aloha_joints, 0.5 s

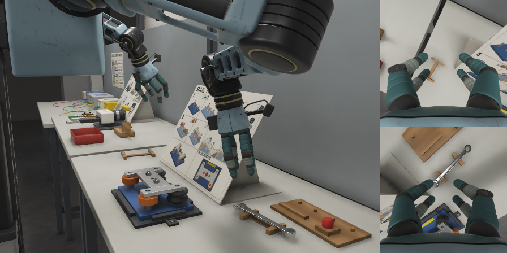R joints 67 42 -93 119 -126 88 28, 397 -136 123, 18 -14 -97, -61 -79 0, 35, tips 19 -26 131, 19 26 131, -19 26 131, -19 -26 131. L joints 24 111 -46 134 -120 50 -16, 397 429 224, 43 20 -88, 42 -91 0, 56, tips 19 36 131, 19 -36 131, -19 -36 131, -19 36 131. Torso joints 842. Base. Camera -11 -735 353, 42 89 -19, 90 -43 0
[0.415, 1.938, -0.798, 2.333, -2.097, 0.874, -0.282, 0.50, 0.019, 0.036, 0.131, 0.019, -0.036, 0.131, -0.019, -0.036, 0.131, -0.019, 0.036, 0.131, 1.164, 0.725, -1.629, 2.075, -2.205, 1.540, 0.487, 0.32, 0.019, -0.026, 0.131, 0.019, 0.026, 0.131, -0.019, 0.026, 0.131, -0.019, -0.026, 0.131, 0.842, 0.000, 0.000, 0.000]

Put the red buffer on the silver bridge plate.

[0.415, 1.938, -0.798, 2.333, -2.097, 0.876, -0.282, 0.50, 0.019, 0.036, 0.131, 0.019, -0.036, 0.131, -0.019, -0.036, 0.131, -0.019, 0.036, 0.131, 1.221, 1.031, -1.729, 1.950, -2.382, 1.044, -0.302, 0.24, 0.019, -0.024, 0.131, 0.019, 0.024, 0.131, -0.019, 0.023, 0.131, -0.019, -0.023, 0.130, 0.842, 0.000, 0.000, 0.000]
